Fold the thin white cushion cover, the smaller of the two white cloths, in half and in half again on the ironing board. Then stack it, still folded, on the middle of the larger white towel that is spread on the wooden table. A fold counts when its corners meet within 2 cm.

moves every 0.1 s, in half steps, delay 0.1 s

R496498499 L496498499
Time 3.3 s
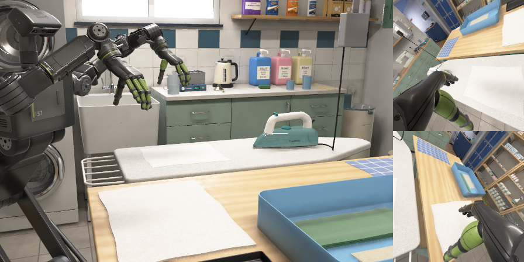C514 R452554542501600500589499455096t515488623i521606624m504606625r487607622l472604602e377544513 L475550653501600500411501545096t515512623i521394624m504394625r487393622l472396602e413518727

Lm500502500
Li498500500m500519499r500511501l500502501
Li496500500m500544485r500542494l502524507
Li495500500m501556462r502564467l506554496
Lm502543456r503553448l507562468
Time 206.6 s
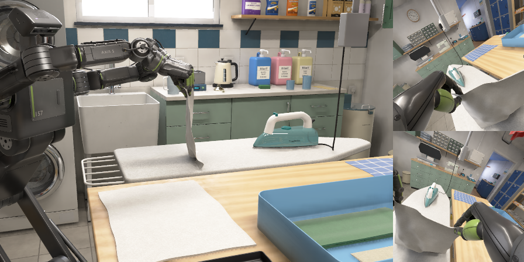C514 R491553586526592529596474498000t511543624i517552625m507545563r490543556l478542551e388524535 L492555632528595483404526490000t510456622i520452623m507455563r490457556l478458551e441544708

R441534499501500518500 L441530501499500516500
R441530499501500518500 L443528499499500518500
R441530501501500518500 L443528501498500520500
R441530501501500518500 L443528501498500520500
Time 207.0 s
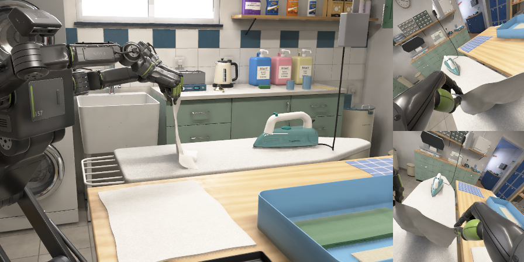C514 R478560586514594530599486498000t511543624i516552625m507545563r490543556l478542551e383522529 L479562632516597481402514490000t510456622i520452623m507455563r490457556l478458551e440546711

R443530501500498520500 L443530501499500518500
R443530501500498520500e488496488 L443530501500500520500
R447528500501500518500 L447528500501500518500
R451526499501500518500 L451526501499500516500
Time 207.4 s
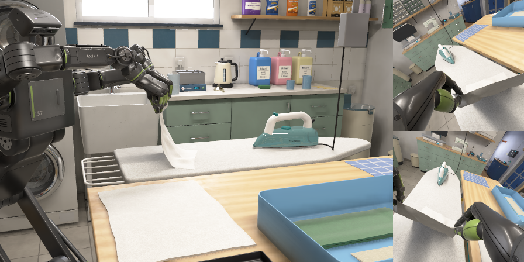C514 R466568586501595530600500498000t510543624i516552626m507545563r490543556l478542551e380522525 L467570633502598480401500489000t510456622i520452623m507455563r490457556l478458551e439547712

R459524500499500514500 L459524500499500514500
R465520499500500512500 L467518500500500512500
R474514499500498508500 L473512501498500510500e495498507
R480510498501498506500 L480508500498500508500
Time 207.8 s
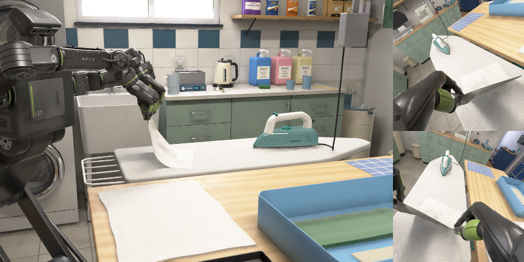C514 R457573586490595530599511498000t510544624i516552626m507545563r490543556l478542551e378522523 L458575633492598479401489489000t510455621i520451623m507455563r490457556l478458551e439548713

R488504500499500504500 L488504500
hold
hold
hold
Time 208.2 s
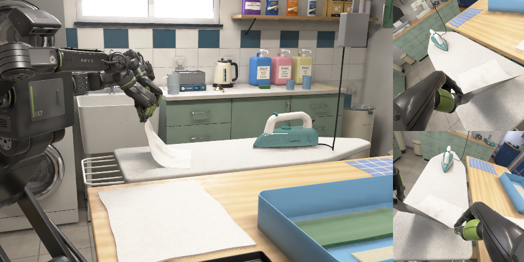C514 R454575586487595530599514498000t510544624i516552626m507545563r490543556l478542551e377522522 L455577633488597479402486489000t510455621i520451623m507455563r490457556l478458551e438548714

R496498499
hold
R492500498502500502500 L492498500500500502500
R482502501500500510500 L482502501498500510500
R477510502499500514500 L479510502499500514500
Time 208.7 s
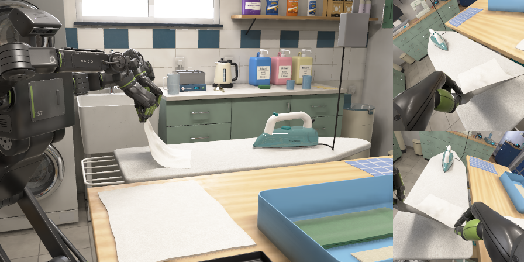C514 R454575586485594530599516498000t510544624i516552626m507545563r490543556l478542551e377522522 L455577633487597478402484489000t510455621i520451623m507455563r490457556l478458551e438548714

R484520501500500510500 L484520501500500512500
R494534499500500508500e510512502 L492534500498500508500
R502546498501500506500e513516505 L500544500499502504500
R511550498 L508548500500502502500
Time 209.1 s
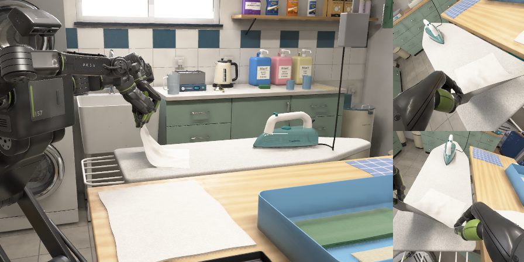C514 R451581587478593530597524498000t510544624i516552626m507545563r490543556l478542551e379524522 L452583633479595478403476490000t510455621i520451623m507455563r490457556l478458551e437550715

R517550497 L516548499500500502500
R527544499500500500500 L525544499
R535540499 L531538500
R539538497 L536534501
